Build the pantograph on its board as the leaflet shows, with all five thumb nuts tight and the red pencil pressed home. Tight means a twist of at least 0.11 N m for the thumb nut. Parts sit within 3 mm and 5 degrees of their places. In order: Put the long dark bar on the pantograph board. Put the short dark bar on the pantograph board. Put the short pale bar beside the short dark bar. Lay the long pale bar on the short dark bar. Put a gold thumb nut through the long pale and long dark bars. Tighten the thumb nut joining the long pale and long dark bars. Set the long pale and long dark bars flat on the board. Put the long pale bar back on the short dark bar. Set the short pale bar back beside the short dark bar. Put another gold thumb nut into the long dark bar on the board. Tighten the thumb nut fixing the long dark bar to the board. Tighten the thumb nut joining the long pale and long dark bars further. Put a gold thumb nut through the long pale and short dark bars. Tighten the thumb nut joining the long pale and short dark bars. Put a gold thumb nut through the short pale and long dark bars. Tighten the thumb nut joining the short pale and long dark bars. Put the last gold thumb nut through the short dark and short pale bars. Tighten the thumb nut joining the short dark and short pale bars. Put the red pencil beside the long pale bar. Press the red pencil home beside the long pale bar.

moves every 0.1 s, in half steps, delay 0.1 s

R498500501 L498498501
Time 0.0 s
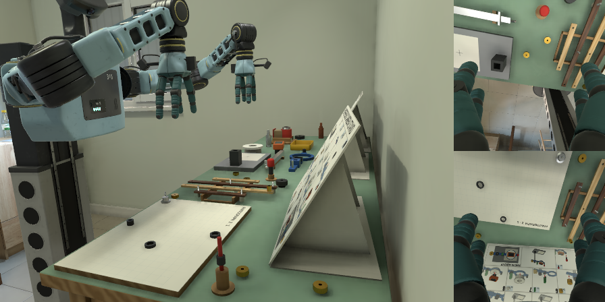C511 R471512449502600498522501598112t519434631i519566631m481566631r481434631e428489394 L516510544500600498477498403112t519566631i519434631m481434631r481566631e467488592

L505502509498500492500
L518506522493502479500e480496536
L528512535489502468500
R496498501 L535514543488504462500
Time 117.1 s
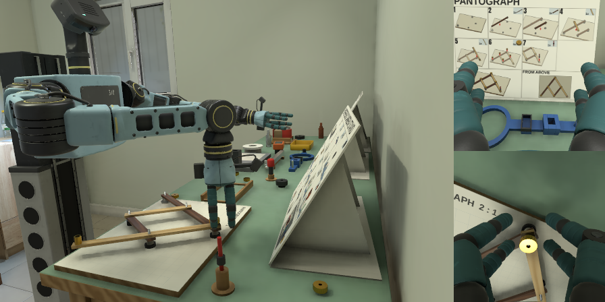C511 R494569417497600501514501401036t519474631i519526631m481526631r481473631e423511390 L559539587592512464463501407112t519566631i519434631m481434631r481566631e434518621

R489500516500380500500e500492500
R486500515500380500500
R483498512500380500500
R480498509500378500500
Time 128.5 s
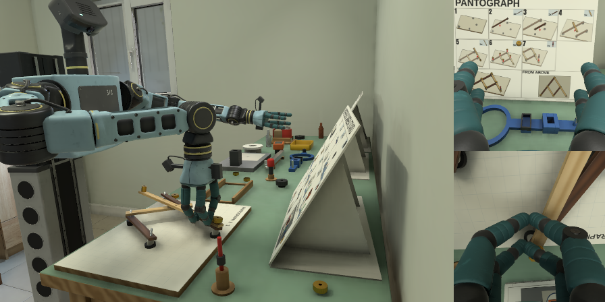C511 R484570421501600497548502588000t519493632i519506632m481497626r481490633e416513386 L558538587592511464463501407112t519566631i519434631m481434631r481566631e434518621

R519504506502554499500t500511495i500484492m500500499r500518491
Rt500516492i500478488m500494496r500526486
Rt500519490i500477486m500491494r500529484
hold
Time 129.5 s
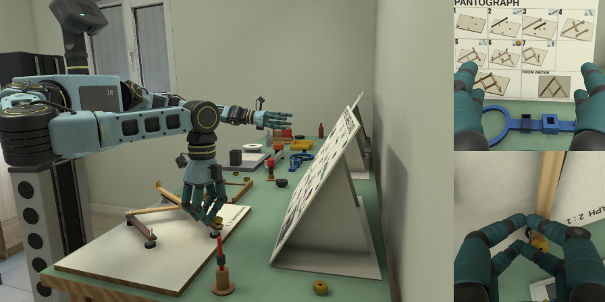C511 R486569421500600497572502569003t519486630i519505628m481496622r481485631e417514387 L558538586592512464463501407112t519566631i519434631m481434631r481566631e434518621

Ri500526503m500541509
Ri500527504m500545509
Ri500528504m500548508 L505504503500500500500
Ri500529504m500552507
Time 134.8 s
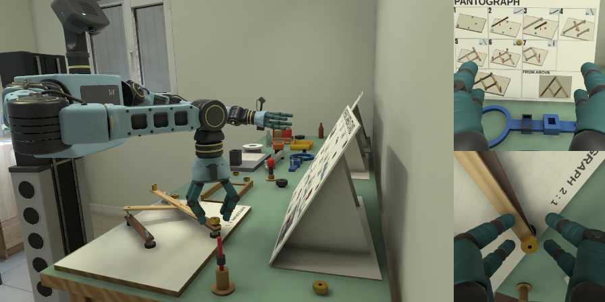C511 R490569422499600498598502518033t518476630i519526631m481526631r481474631e420510388 L559539587592512464463501407112t519566631i519434631m481434631r481566631e434518621

Rt500503501r500505500
Rt500503501i500495500m500496500r500505500
R499512496t500503501i500494500m500496500r500505500
Rt500503501i500495500m500501500r500505500
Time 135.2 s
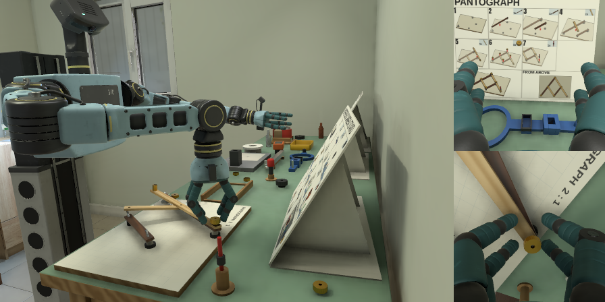C511 R489569422498600498598502518025t519480630i519521631m481523631r481479631e420510388 L559539587592511464463501407112t519566631i519434631m481434631r481566631e434518621

Rt500503501i500494500m500501500r500505500
Rt500504501i500494500r500505500
Ri500495500r500505500
Rt500504500i500494500r500505500
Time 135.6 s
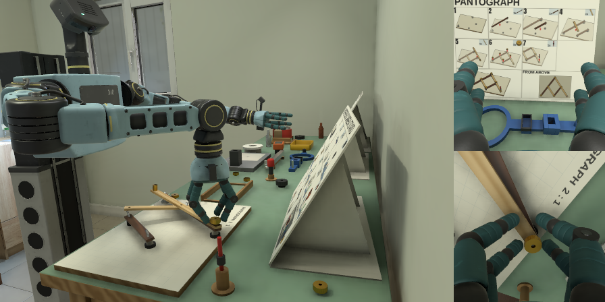C511 R489569422498600498598502519016t519482631i519514631m481524631r481485631e420510388 L559539587592511464463501407112t519566631i519434631m481434631r481566631e434518621

Rt500504500i500494500r500505500
Rt500504500i500494500r500501500
Rt500504501i500494500
Rt500503501
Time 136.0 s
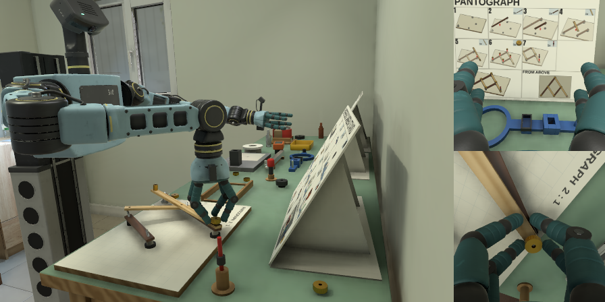C511 R489569422498600498598502519005t519486630i519507631m481524631r481487632e420510388 L559539587592511464463501407112t519566631i519434631m481434631r481566631e434518621

Rt500503501
Rt500504501
hold
Rt500504501
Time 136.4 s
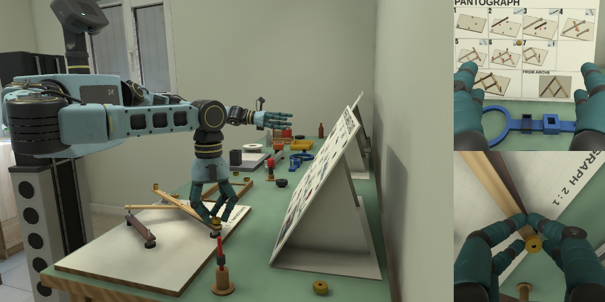C511 R490569422498600498598502519000t519491631i519505632m481524631r481487632e420510388 L559539587592511464463501407112t519566631i519434631m481434631r481566631e434518621

Rt500504500
Rt500501499i500493497m500495499r500506498
Rt500505497i500485493m500487497r500513495
Rt500510494i500477487m500479492r500520490
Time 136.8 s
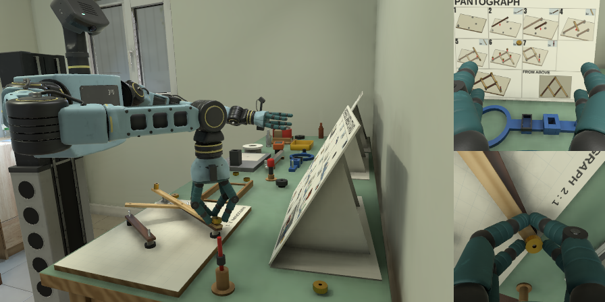C511 R490569422499600498598502519000t519494630i519506632m481523631r481488631e420510388 L559539587592512464463501407112t519566631i519434631m481434631r481566631e434518621

Rt500513493i500475484m500475490r500524487
hold
Rt500512494
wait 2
R503508497500528500500e505496503
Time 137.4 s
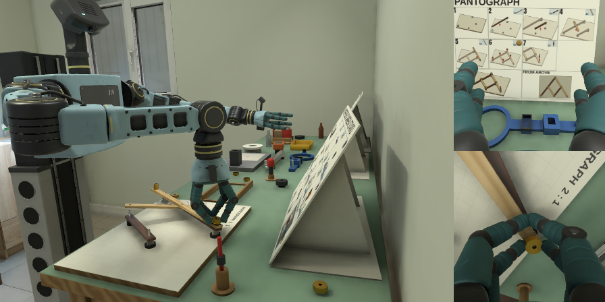C511 R490570422499600497598502519000t518494629i519504631m481522631r481489631e420510388 L559539587592511464463501407112t519566631i519434631m481434631r481566631e434518621

R508508498500554500500
R510508497500574500500
R511506496499582498500i500476485m500477491
R511506494499584498500
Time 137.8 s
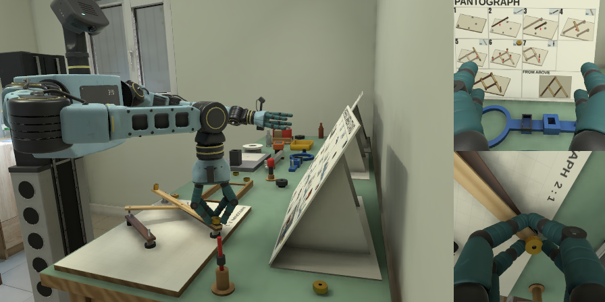C511 R490570422498600498600502501000t518494629i519504631m481522630r481489631e421510389 L559539587592511464463501407112t519566631i519434631m481434631r481566631e434518621

R512506492499584498500
R513504494502582499500
R513504494502582499500
R513502494501584497500m500485493r500519490
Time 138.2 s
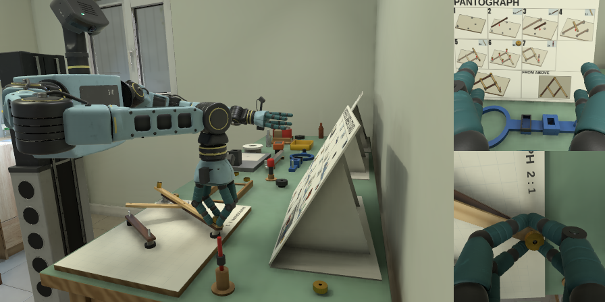C511 R492571420497600498587502451000t518494629i519504631m481514629r481493629e422510390 L559539586592512464463501407112t519566631i519434631m481434631r481566631e434518621

R513502494499584498500m500486494
R513502494499584498500
R514502491499582498500
R513500489501582497500t500513494r500517491
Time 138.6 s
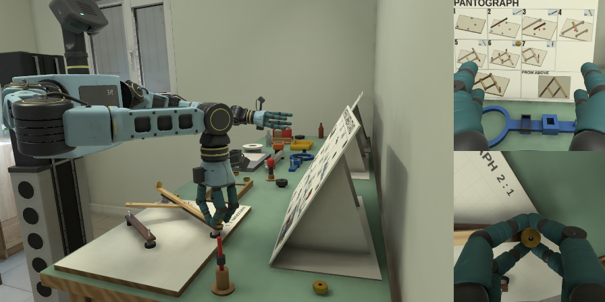C511 R492571418496600499555502416000t518494629i519504631m481507626r481495628e423511390 L559538586592511464463501407112t519566631i519434631m481434631r481566631e434518621

R513500489501582496500i500475485
R513500489501584496500i500476485m500493497
R511502490499584498500
R509502489499584498500t500514493m500491496
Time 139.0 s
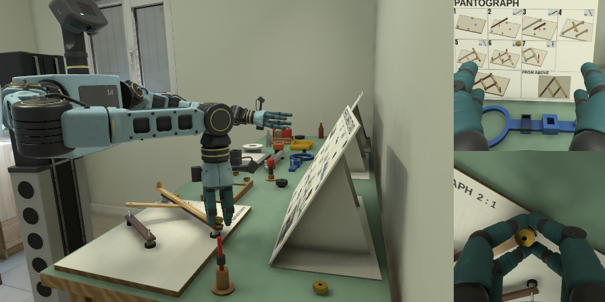C511 R492571417496600501517502401000t518494629i519504631m481508626r481499627e422511390 L558538586592511464463501407112t519566631i519434631m481434631r481566631e434518621

R509502489499584498500
R508502485499584498500r500512493e499494498
R506502485499586498500m500489495
R505502484499586498500
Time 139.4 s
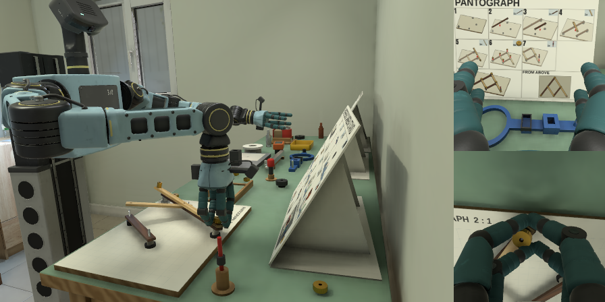C511 R491570416498600502465501406000t518494629i519504631m481511627r481502626e421512389 L558538587592511464463501407112t519566631i519434631m481434631r481566631e434518621

R503504484500586500500m500487494
R501504485500584500500
R494504489500584500500r500504498
R491504492500584500500
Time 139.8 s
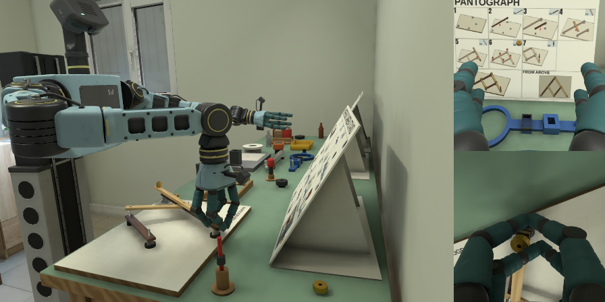C511 R491570414499600503426501433000t518494629i519504631m481514629r481507622e420511388 L559539587592511464463501407112t519566631i519434631m481434631r481566631e434518621

R489504493500586500500
R490504495500586500500
R491504497498584501500
R489504497498584501500
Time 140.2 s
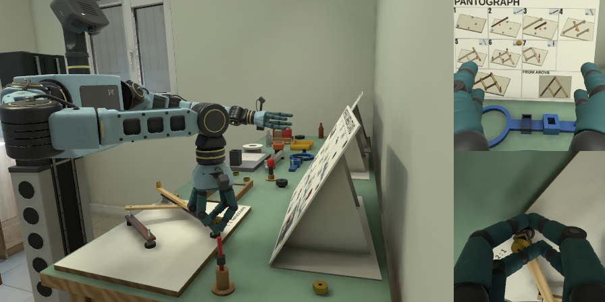C511 R489570414501600503403502474000t518494629i519504631m481514629r481507622e418512387 L559539587592511464463501407112t519566631i519434631m481434631r481566631e434518621

R489504499500584500500
R488504502500584500500
R489504504500584500500
R489502506500584500500t500501502i500501500m500500502r500489509
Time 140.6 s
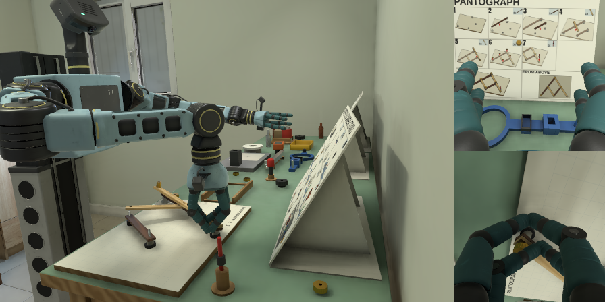C511 R487570414502600502402502521000t518494629i519504631m481514629r481507622e416512386 L559539587592511464463501407112t519566631i519434631m481434631r481566631e434518621

R490502508500584500500i500501500
R492504509500584500500t500502501i500499499m500498501
R493506511499584503500i500497499m500495500e503498501
R496506512499586503500m500494500
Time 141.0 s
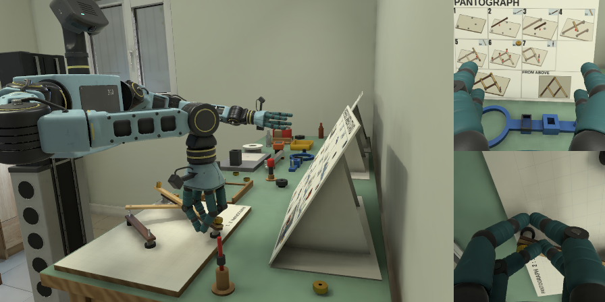C511 R485570415503600501422502563000t518494632i519507632m481517632r481508624e415513385 L559538586592511464463501407112t519566631i519434631m481434631r481566631e434518621

R500504513501586502500m500493500
R503504516500586500500m500493499
R508504518499586498500m500491499
R515504520499586498500
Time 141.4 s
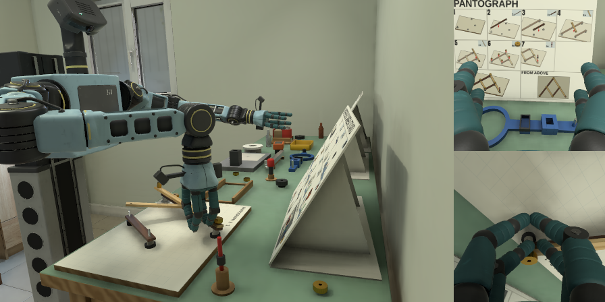C511 R483570416502600500460501591000t518494632i519508632m481517632r481498631e414512385 L558538586592511464463502407112t519566631i519434631m481434631r481566631e434518621

R519504519499586498500m500494500r500499500
R517502520499586498500m500497501
R517502520499586498500t500507497i500488495m500497499r500513494
R518500517499586498500t500512494i500481490m500492495r500521489
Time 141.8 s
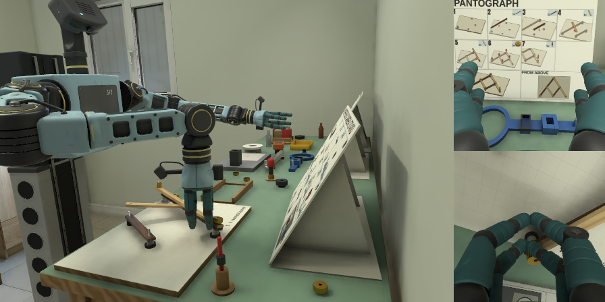C511 R483570418501600498506502600000t518494632i519508632m481502629r481490633e415513385 L558538586592511464463501407112t519566631i519434631m481434631r481566631e434518621

R520500515501584497500t500514493i500478488m500491494r500526487
R518502511502584499500t500514492i500476486m500489493r500528485
R520502508501580497500t500516491i500474484m500488492r500530482
R518504505500558500500m500488493
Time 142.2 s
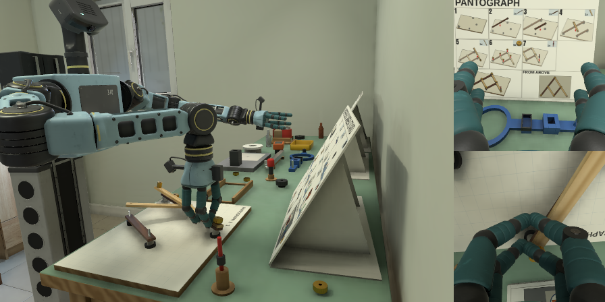C511 R485570421501600497551502586000t518496631i519506632m481498626r481490633e416514386 L558538587593511464463501407112t519566631i519434631m481434631r481566631e434518621

hold
Ri500477486r500530483
hold
hold
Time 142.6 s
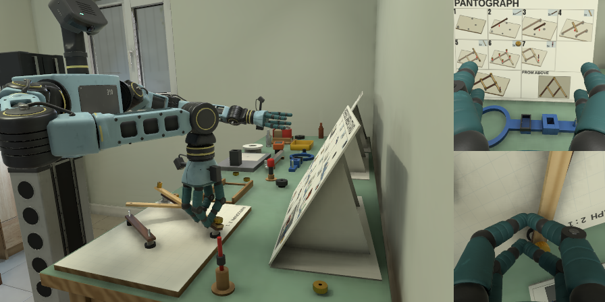C511 R486570421500600497570502571000t518493631i519503631m481498626r481490633e417515387 L558538586592511464463501407112t519566631i519434631m481434631r481566631e434518621

Rt500515492i500482488m500492495r500526485
Rt500502497i500497496m500506501r500510493
Rt500487499i500516500m500522504r500491497
Rt500482500i500523501m500528506r500484498
Ri500526502m500534507
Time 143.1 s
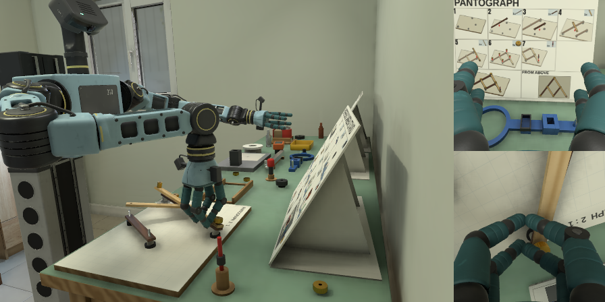C511 R486570421500600497571502571001t518486630i519503627m481498623r481486631e417515387 L558538586592511464463501407112t519566631i519434631m481434631r481566631e434518621

Ri500529504m500539508
Ri500531504m500542507
Ri500532505m500545507
Ri500533505m500548506
